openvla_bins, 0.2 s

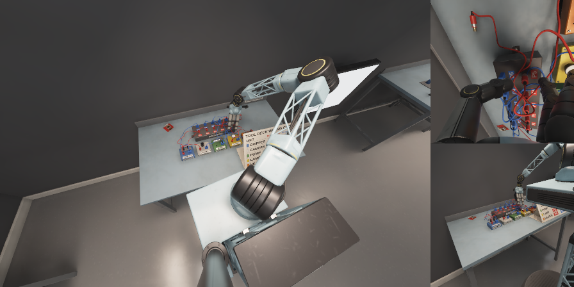R 133 -235 1221, -15 33 93, 3 94 -33, 57, tips 0 10 161, 30 126 155, 0 90 178, -30 127 155. Camera 1889, 0 -53 -85

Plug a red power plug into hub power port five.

127 125 132 133 130 127 94 128 128 128 128 128 128 128 128 128 128 128 128
